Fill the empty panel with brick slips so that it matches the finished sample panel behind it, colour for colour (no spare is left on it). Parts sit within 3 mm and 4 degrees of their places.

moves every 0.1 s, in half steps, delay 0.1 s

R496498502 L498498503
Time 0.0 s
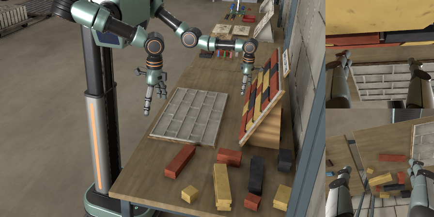C528 R497651536501600501537499593126t500425646i512574647m488574647e424561543 L615697671499600500462499408126t500575645i512426647m488426647e543636701

L494496506500506500500
L492494509500518500500
R497496505 L484494514500526500500
L480490518500528500500
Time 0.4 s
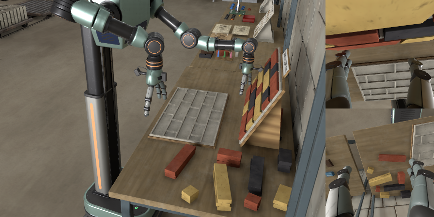C528 R496651536501600501537498593126t500425646i512574647m488574647e424561543 L614697672499600500455499411126t500575645i512426647m488426647e542637702

L474488524500528500500
L473486528500530500500
L471486532499530502500
L472484534499532502500
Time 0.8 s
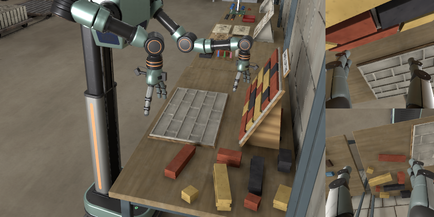C528 R496651536501600501537498593126t500425646i512574647m488574647e424561543 L610694677499600500437500423126t500575645i512426647m488426647e537644705

L475484536500532500500
L477484538500534500500
L480486540500534500500
L483486543500534500500
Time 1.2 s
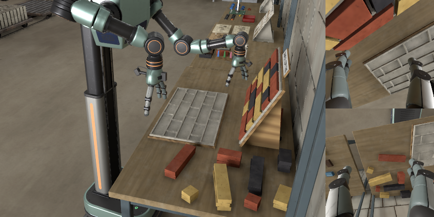C528 R497651536501600501537498593126t500425646i512574647m488574647e424561543 L605691684499600500420499440126t500575645i512426647m488426647e533650710

L486486543500534500500
L491486541500534500500
L491488541501536503500
L493488542501536503500
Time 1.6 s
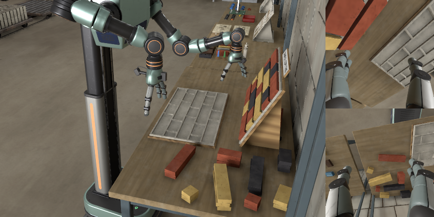C528 R496651536501600501537498593126t500425646i512574647m488574647e424560543 L603689693500600500408500461126t500575645i512426647m488426647e531653717

L494488544500538500500
L494490544500536500500
R496498502 L496490545500536500500
L501490545500538500500
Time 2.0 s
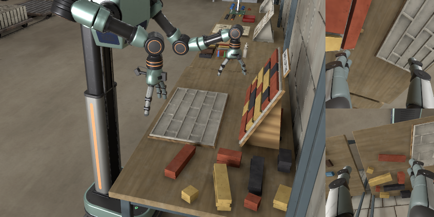C528 R497651536501600501537498593126t500425646i512574647m488574647e424560543 L602687701499600501401499487126t500575645i512426647m488426647e531653724

L503490544500538500500
L505490545500538500500
L506490544500538500500
L509490543500538500500
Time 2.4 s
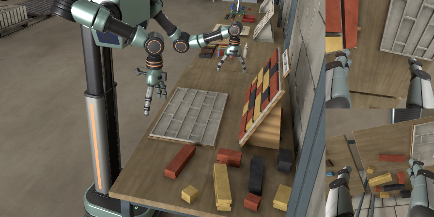C528 R496651536501600501537498593126t500425646i512574647m488574647e424561543 L603685710499600501401499515126t500575645i512426647m488426647e532653732

L509492543500538500500
L509492543500538500500
L507492542500540500500
L507492542500540500500
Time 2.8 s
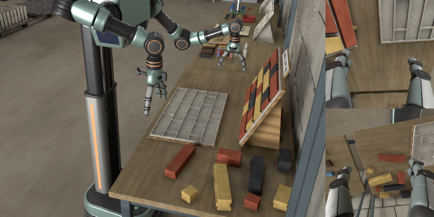C528 R496651536501600501537498593126t500425646i512574647m488574647e424561543 L606684719500600501409499542126t500575645i512426647m488426647e533651739

L507492542500538500500
L509492543500538500500
L511492544500538500500
L512492542500538500500
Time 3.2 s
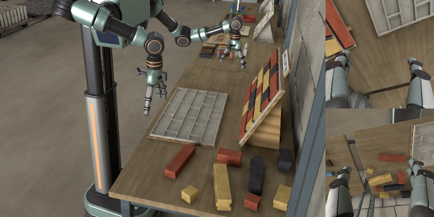C528 R496651536501600501537498593126t500425646i512574647m488574647e424561543 L608682727500600501425499566126t500575645i512426647m488426647e534648746

L510492541500538500500
L511490544500536500500
L510492541500536500500
L510492541500536500500
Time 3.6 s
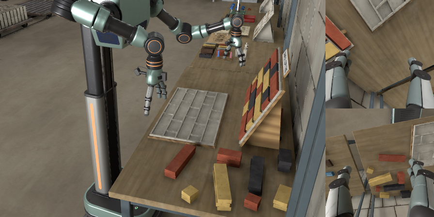C528 R497651536501600501537498593126t500425646i512574647m488574647e424561543 L611681736500600501445499584126t500575645i512426647m488426647e536644751

L509492543500536500500
L509490543500536500500
L509490543500536500500
L507492542500536500500
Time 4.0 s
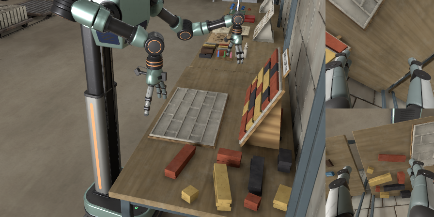C528 R497651537501600501537498593126t500425646i512574647m488574647e424561543 L614679744500600501469499595126t500575645i512426647m488426647e537641755

L507492542501534498500
L508494540501532498500
L508492540500532500500
L508492540500532500500
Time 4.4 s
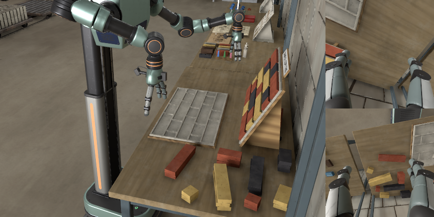C528 R497651537501600501537498593126t500425646i512574647m488574647e424561543 L616678752500600501494499600126t500575645i512426647m488426647e537638759

L510490541500532500500
L509492543500532500500
L508492540500530500500
L506492532501528498500
